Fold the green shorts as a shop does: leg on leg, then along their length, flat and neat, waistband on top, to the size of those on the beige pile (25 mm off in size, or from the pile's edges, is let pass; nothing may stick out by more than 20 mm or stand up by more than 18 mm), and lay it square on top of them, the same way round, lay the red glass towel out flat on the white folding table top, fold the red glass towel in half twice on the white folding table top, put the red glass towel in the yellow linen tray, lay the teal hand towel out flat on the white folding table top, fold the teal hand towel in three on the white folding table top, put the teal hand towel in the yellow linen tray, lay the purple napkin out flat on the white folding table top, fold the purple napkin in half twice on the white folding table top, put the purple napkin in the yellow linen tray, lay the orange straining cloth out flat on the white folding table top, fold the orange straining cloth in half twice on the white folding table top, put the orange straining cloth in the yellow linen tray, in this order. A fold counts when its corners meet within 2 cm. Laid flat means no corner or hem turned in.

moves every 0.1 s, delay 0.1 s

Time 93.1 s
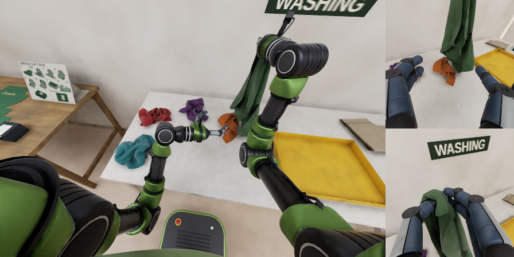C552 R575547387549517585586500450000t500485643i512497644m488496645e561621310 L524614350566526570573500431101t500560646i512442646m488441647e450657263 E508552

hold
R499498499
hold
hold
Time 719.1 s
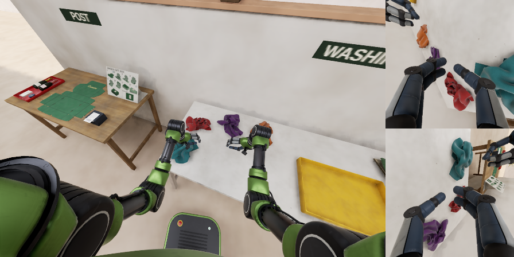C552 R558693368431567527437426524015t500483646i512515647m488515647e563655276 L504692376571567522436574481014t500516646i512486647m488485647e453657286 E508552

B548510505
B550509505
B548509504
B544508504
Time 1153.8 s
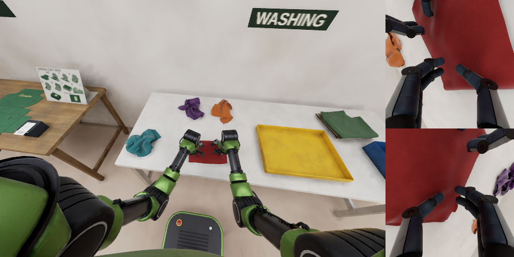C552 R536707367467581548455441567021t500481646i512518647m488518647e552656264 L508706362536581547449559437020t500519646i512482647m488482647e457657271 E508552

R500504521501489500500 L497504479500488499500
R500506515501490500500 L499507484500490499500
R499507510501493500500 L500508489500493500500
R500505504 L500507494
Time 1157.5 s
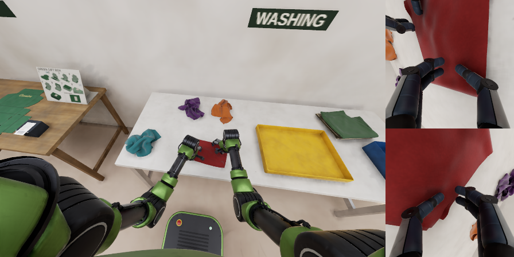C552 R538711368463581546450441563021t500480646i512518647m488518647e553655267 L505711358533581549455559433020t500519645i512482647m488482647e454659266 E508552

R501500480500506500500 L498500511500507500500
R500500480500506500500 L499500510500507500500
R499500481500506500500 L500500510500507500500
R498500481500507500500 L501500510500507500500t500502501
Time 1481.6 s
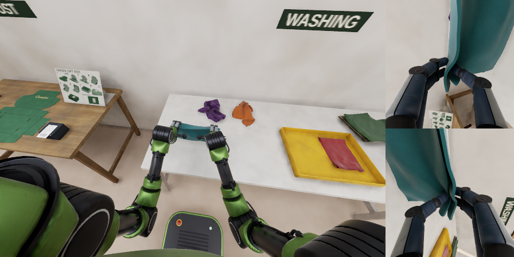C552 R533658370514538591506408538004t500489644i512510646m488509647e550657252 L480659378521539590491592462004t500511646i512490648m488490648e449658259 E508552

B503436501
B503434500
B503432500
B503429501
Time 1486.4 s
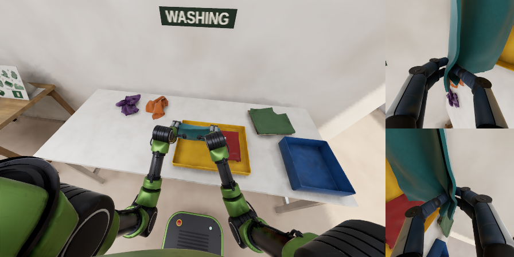C552 R531659372515538591506408538004t500489644i512510646m488509647e550657254 L478659381521539590491592462004t500511646i512490648m488490648e450659261 E508552

R502499503 L503499503
R505499508 L505498508
R508498515501500500500 L508498514501500500500
R510498520 L510497519
R511498522 L512497522501501500500
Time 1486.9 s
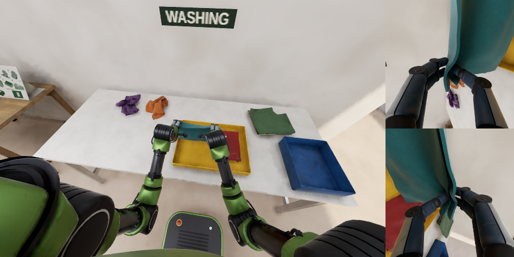C552 R533658375515538591506407537004t500489644i512510646m488509647e550657256 L479659383521539590491592463004t500511646i512490648m488490648e450658264 E508552

R512498523501501500500 L512497523
R512498523 L511497523501501500500
R512498523 L511497524
R511497523502500500500 L511498524502501499500
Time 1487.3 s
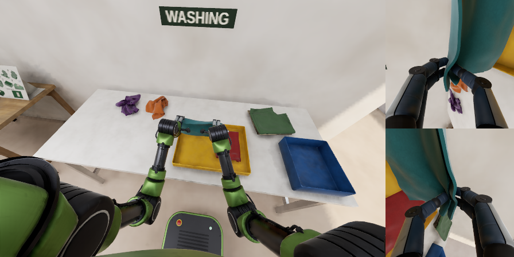C552 R537658383515537592506407537004t500489644i512510646m488509647e550655262 L483658391522538590490593463004t500511646i512490648m488490648e453657271 E508552

R511498523 L511499523
R510499523 L510499523
R509499524 L510498524501500500500
R509499524501500499500 L509498524502500500500
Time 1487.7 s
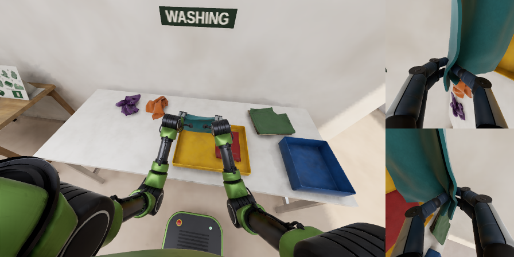C552 R540658392515536592506407535004t500489644i512510646m488509647e550653268 L487658400523536590491593465003t500511646i512490648m488490648e455655279 E508552

R509499525 L509498524
R508499524502501500500 L508498524501501500500
R508499524 L508499524501501500500
R507499524 L507499524
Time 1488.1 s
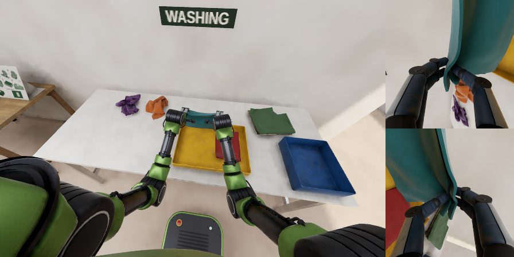C552 R543658401516535592506406534004t500489643i512510646m488509647e550650274 L491658409523535591491594466003t500510646i512490648m488490648e457652286 E508552

R507499525501500500500 L507499525502500499500
R506499525 L506499525
R506500525502500499500 L506500525
R506501525 L505500525501500500500
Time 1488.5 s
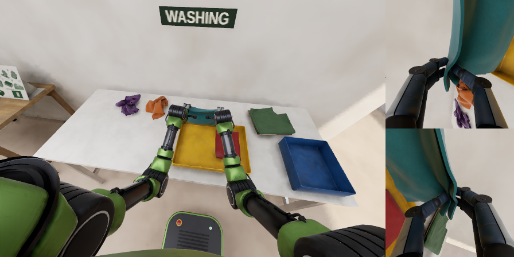C552 R546658410516534593506406533004t500489643i512510646m488509647e550647281 L493658418524534591491594468003t500510646i512490648m488490648e459649293 E508552

R506501525 L505501525502500500500
R506502525501500500500 L505502525
R505503524502500500500 L505502524
R505505523 L505505524502500500500
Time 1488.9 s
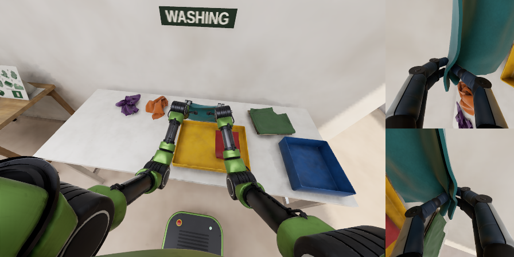C552 R548659419517532593506405532004t500489643i512510646m488509647e550643288 L495658427524532592492595469003t500510646i512489648m488490648e461644300 E508552

R504509521502499500500 L504509522
R503514517 L503515517502500499500
R502519512502500500500 L502519511
R501523505 L501523505
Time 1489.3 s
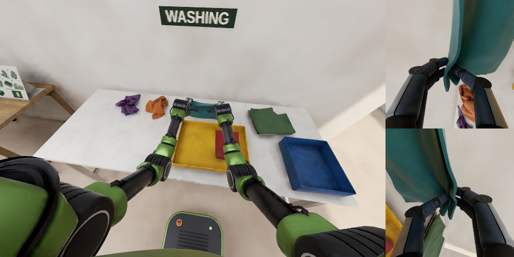C552 R550662427516530594505405530004t500489643i512510646m488509647e550638294 L497662436524530592492595471003t500510646i512489648m488490648e462640306 E508552

R501524501 L500523501
R500521499 L500520499
R500516498 L500516498
R500509498 L500509498
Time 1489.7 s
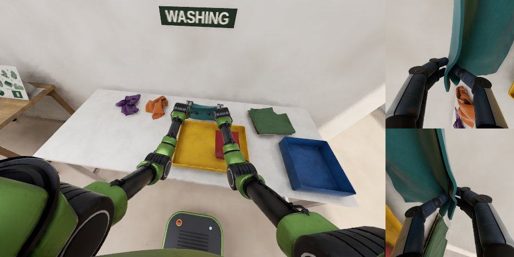C552 R550670429517529594505404529004t500489643i512510646m488509647e550638295 L497670437524530592493595471003t500510646i512489648m488490648e462640307 E508552

L500504498
hold
hold
hold
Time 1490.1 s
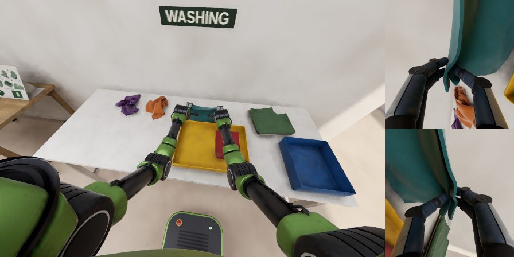C552 R550673429516529594506404529004t500489643i512510646m488509647e550638295 L497673437524530592493595471003t500510646i512489648m488490648e462640306 E508552

hold
hold
R500498499 L499498498
hold
hold
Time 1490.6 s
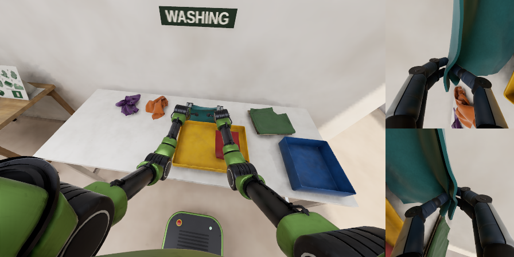C552 R550673429516529594506404529004t500489643i512510646m488509647e550638295 L497672437524530592493595471003t500510646i512489648m488490648e462640306 E508552

hold
hold
hold
hold
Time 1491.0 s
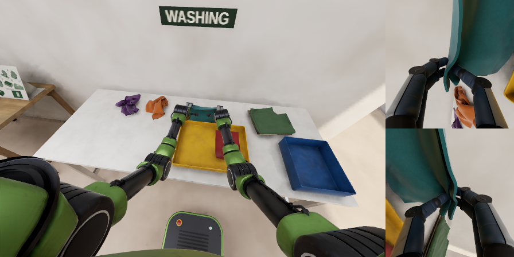C552 R550673429516529594506404529004t500489643i512510646m488509647e550638295 L497672437524530592493595471003t500510646i512489648m488490648e462640306 E508552

hold
hold
hold
hold
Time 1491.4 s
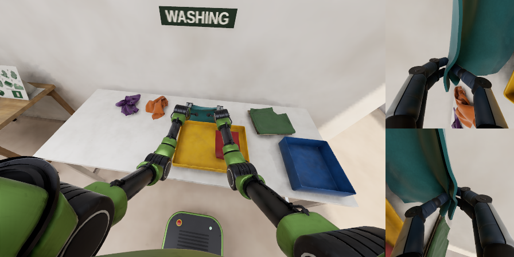C552 R550673429516529594506404529004t500489643i512510646m488509647e550638295 L497672437524530592493595471003t500510646i512489648m488490648e462640306 E508552

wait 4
R500499496499500500500 L500499496
R499500492 L500500492499500501500
R498501487498500500500 L499502487498500501500
R498503484497499500500 L498503484497500501500
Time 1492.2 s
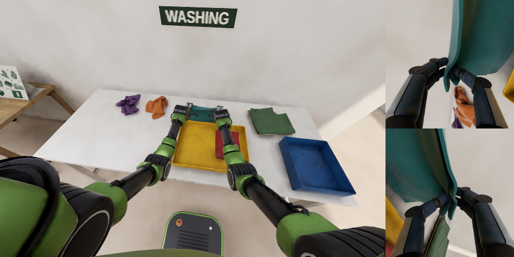C552 R550673428516530594506405529004t500489643i512510646m488509647e550638294 L497673436524530592492595471003t500510646i512489648m488490648e462640305 E508552

R498503482496499500500 L498505482497500501500
R498504481496500501500 L498505482497500501500
R497504481496500501500 L498506482497501501500
R497505481496500501500 L497506483497501501500
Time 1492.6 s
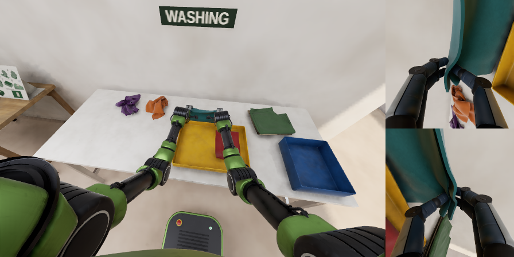C552 R549674423516534593506406533004t500489643i512510646m488509647e550641290 L496675431524534591491594467003t500510646i512489648m488490648e461643302 E508552

R498505482497500500500 L497506483497500501500
R498506482497500500500 L497507483497500501500
R498506483497500500500 L497506483497500501500
R498507482496500501500 L497507482496500501500
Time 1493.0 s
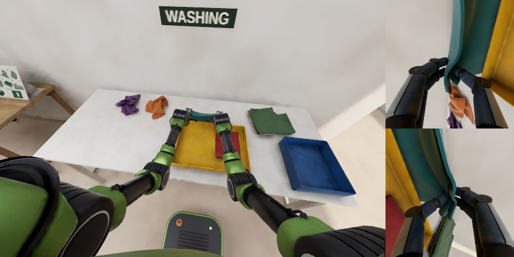C552 R548677416515538591506408538004t500489644i512510646m488509647e550644286 L495677425524538590490593464003t500510646i512489648m488490648e460646298 E508552

R498507483 L497506482497500501500
R498508483497500501500 L497507482497500501500
R498507483497500500500 L497508483497500501500
R498507483496500500500 L497508483497500501500
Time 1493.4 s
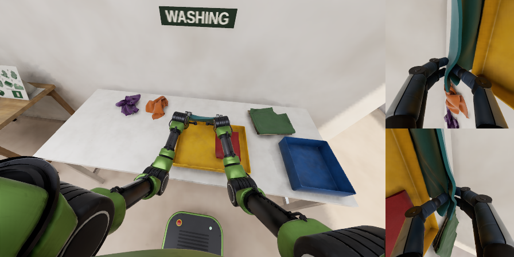C552 R547680411515542590507409541004t500488644i512510646m488509647e551647282 L494680419523542588489591460003t500511646i512490648m488490648e459648294 E508552

R498507483496500500500 L497509483497500501500
R498508483497500501500 L497508483497500501500
R498508483497500501500 L497508483496500501500
R498508483496500501500 L498508483496500501500
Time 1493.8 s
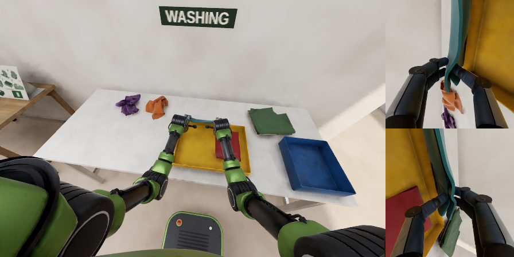C552 R546682405515546588507411545004t500488644i512510646m488509647e551649278 L493683413523545586488589456003t500511646i512490648m488490648e458650290 E508552

R498508483496500500500 L498507484496500501500
R498507483496500500500 L498508483496500501500
R498509482496500500500 L498508484496500501500
R498508483496500501500 L498508483496500501500
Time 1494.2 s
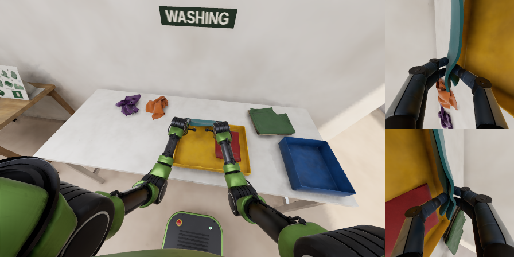C552 R545686399514550585508413549004t500488644i512510646m488509647e551650275 L492686408522550584487587452003t500511646i512490648m488491648e458652286 E508552

R498508484496500501500 L498509483496500501500
R498509484496500501500 L498510484496500501500
R498508484496500501500 L498509485496500502500
R498508484496500501500 L498510485496500502500
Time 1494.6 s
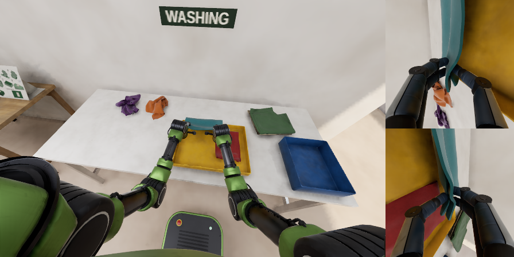C552 R545689394514554583509416553004t500488644i512509646m488508647e551652272 L491690402522554581486584448003t500511646i512490648m488491648e457653283 E508552

R498509484496500500500 L497510485496500501500
R498509484496500500500 L497511485496500501500
R498509485495500501500 L497510485496500501500
R498509486495500501500 L498511485495500502500
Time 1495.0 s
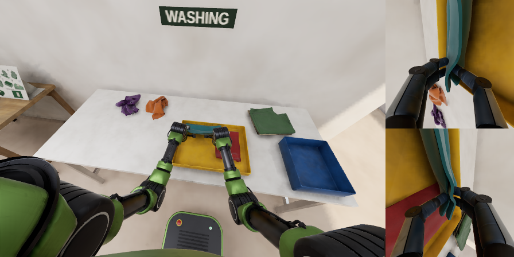C552 R544693389513558580509419557004t500488644i512509646m488508647e551653268 L491694397521558578484581444003t500511646i512490648m488491647e456654281 E508552

R498510486495500501500 L498511485495500502500
R498510486495500501500 L498511486495500501500
R499508487496500501500 L498509488496500501500
R499505490497500500500 L498507491
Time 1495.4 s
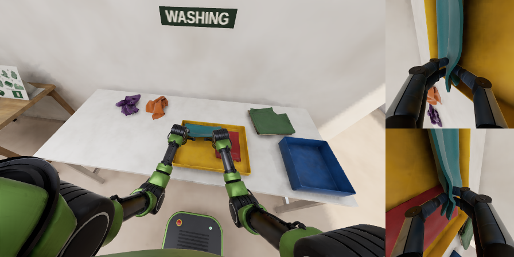C552 R543696384513563576510423562004t500488644i512509646m488508646e551654267 L490698392520563575483578439003t500511646i512490648m488491647e456655279 E508552

L499504494
R500501497
hold
hold
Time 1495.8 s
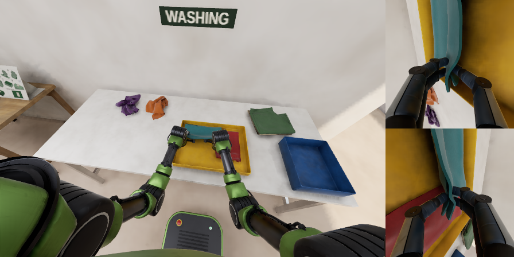C552 R543698382513565575510424564004t500488644i512509646m488508646e551654266 L489700390519565574483576437003t500511646i512490648m488491647e455655277 E508552

hold
R500500498 L499500498499500500500
R499502497499500500500 L499501497
R499503495498500501500 L499503495498500500500
R499505494 L499504493498500501500
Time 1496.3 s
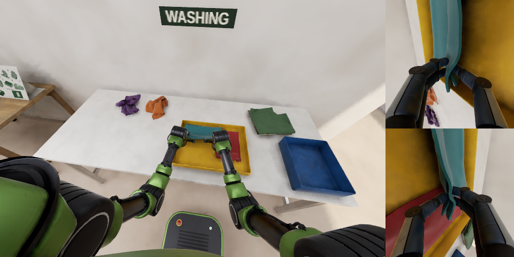C552 R543698381513565575510424565004t500488644i512509646m488508646e551654266 L489700390519565573483576437003t500511646i512490648m488491647e455655277 E508552

R499505494498501501500 L498505493498499501500
R499506493 L498505493498499501500
R499506493498501500500 L498505493498500501500
R499506493498500500500 L499505493497500500500
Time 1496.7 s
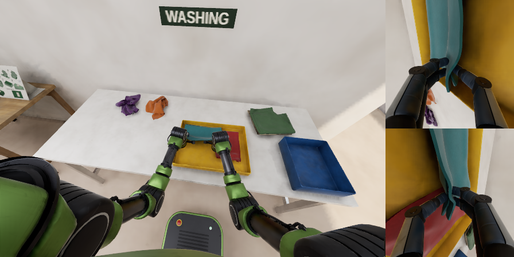C552 R542700379512567573512426566004t500488644i512509646m488508646e552654265 L489702388518567572482574435003t500511646i512490648m488491647e455655277 E508552

R499505494498500500500 L499505493497500500500
R499505494498500501500 L499506493
R499505494498500501500 L499506494498500501500
R499505494498500501500 L500506494498500501500
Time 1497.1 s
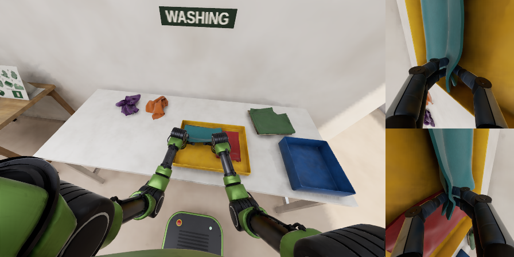C552 R542703377512569571512428568004t500488644i512509646m488508646e552655264 L488705386518570569482572433003t500511646i512490648m488491647e455656276 E508552

R500505494498500500500 L500506494498500501500
R500505494498500500500 L499506494498500501500
R500504495498500500500 L499505495
R499503496 L499504496499500500500
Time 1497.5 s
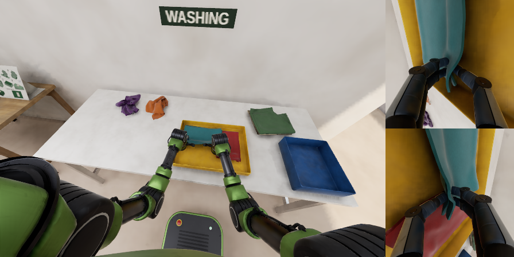C552 R541705376512571570512429570004t500488644i512509646m488508646e552655264 L488707384518571568482570431003t500511647i512490647m488491647e455656275 E508552

L499502497499500500500
L499501498
hold
hold
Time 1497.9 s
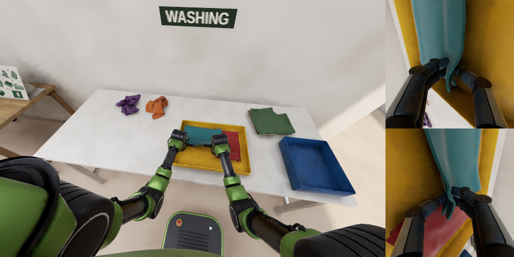C552 R541706375512572569513430571004t500487644i512509646m488508646e552655264 L488708383517572567481569430003t500511647i512490647m488491647e455656275 E508552

hold
R501496501 L501496501501500500500
R501493503501500500500 L501493503502500500500
R502489506502500500500 L502489506503500499500
R502487508503500499500 L502486509503500499500
R502485510504500499500 L502484510504500499500
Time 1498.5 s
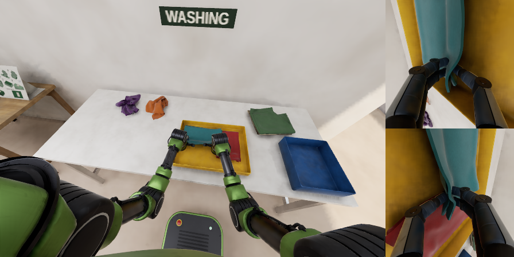C552 R541704376512571569513430570004t500487644i512509646m488508646e552655264 L488707384518571568482570431003t500511647i512490647m488491647e455656276 E508552

R502485510505500499500 L502483511504500499500
R502485510505500499500 L502484511505500499500
R503486510505500499500 L502484512505500499500
R503486511505500499500 L502485511505500499500
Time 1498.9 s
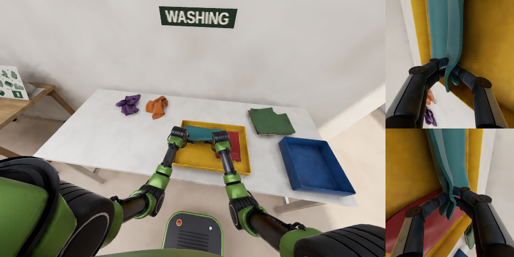C552 R542699380513567573512426566004t500488644i512509646m488508646e552654265 L489701388519568571483574435003t500511646i512490648m488491647e455655277 E508552

R502486512505500499500 L502485512505500499500
R502485513505500499500 L502485512505500499500
R502486513505500499500 L502486513505500499500
R502487513505500499500 L502486513505500499500
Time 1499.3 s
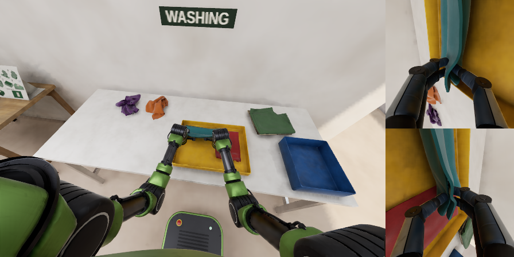C552 R543694384513563577511422562004t500488644i512509646m488508646e551654267 L490696393520563575484578439003t500511646i512490648m488491647e456655279 E508552

R502487513505500499500 L502486513506500499500
R503487513505500499500 L502486513506500499500
R503486513506500499500 L502486513506500498500
R502486513506500499500 L502486513505500498500
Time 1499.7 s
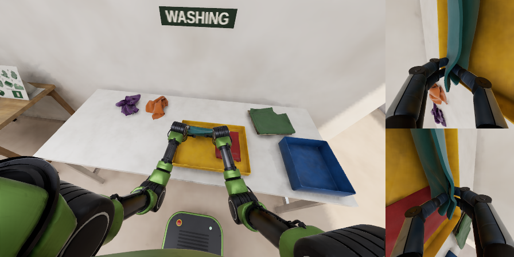C552 R544690389514558580510419557004t500488644i512509646m488508647e551653269 L491691398520558579485582444003t500511646i512490648m488491647e456654281 E508552

R502486513505500499500 L502486513505500499500
R502487513504500500500 L502485514505500499500
R502487513504500500500 L502486513504500499500
R502486514505500500500 L501486513504500499500
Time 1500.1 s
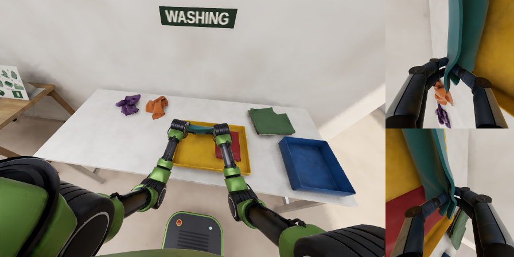C552 R545685394515553584509415552004t500488644i512509646m488508647e551652272 L492687403521553582486585449003t500511646i512490648m488491647e457653283 E508552

R502485513505500499500 L502485513504500499500
R503486513504500499500 L502485513504500499500
R503486512504500499500 L502486513504500499500
R503486513504500499500 L501486513504500499500
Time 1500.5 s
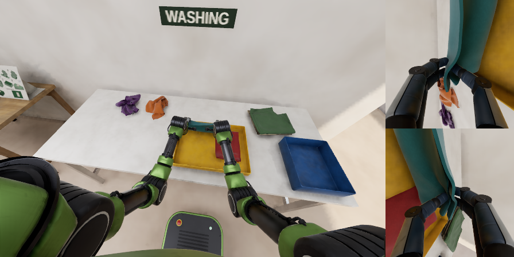C552 R545681399515549586508413548004t500488644i512509646m488508647e551650275 L492682408522549585487587453003t500511646i512490648m488491648e458652286 E508552

R502486512504500499500 L501486513504500499500
R502485512504500499500 L502485512504500499500
R502483511 L502484511
R502483511503500500500 L502483510503500500500
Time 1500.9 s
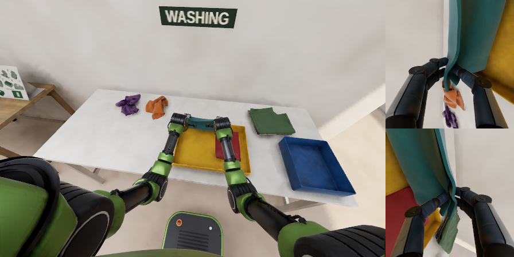C552 R546676404515544588507410544004t500488644i512509646m488508647e551649278 L493677413523545587489590457003t500511646i512490648m488490648e458650289 E508552

R502483510503500500500 L501483509503500500500
R501485508 L501486507
R501488505502500500500 L500488505502500499500
R501493502 L500492503
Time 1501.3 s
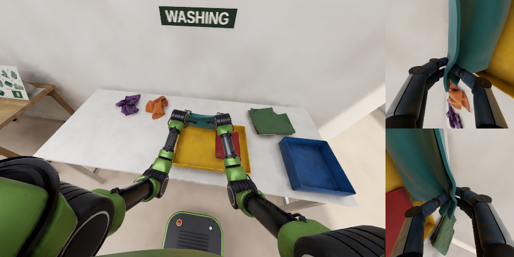C552 R547670408515542590507409541004t500488644i512509646m488509647e550647281 L494672416523542588489591460003t500511646i512490648m488490648e459649292 E508552

hold
hold
R500498499
hold
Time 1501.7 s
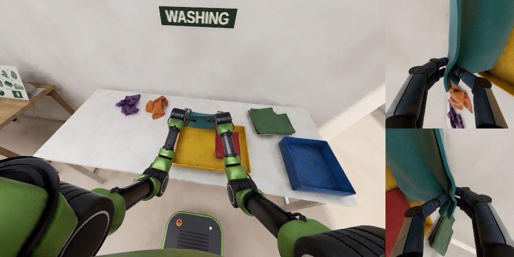C552 R547669409515541590507409540004t500488644i512509646m488509647e551647281 L494670417523541588489591460003t500511646i512490648m488490648e459649293 E508552

hold
hold
hold
hold
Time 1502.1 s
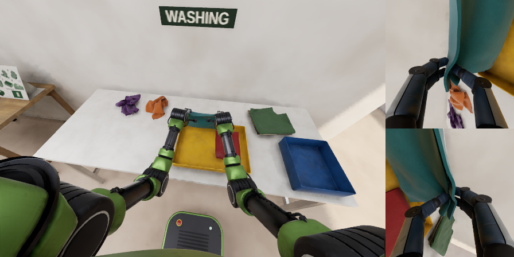C552 R547669409515541590507409540004t500488644i512509646m488509647e551647281 L494670417523541588489591460003t500511646i512490648m488490648e459649293 E508552

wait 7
R500500497 L500499497
R499501494 L500499494
R498502490499500500500 L499499490499500501500
R498503487498500500500 L499499488
R498503486 L499500487498500501500
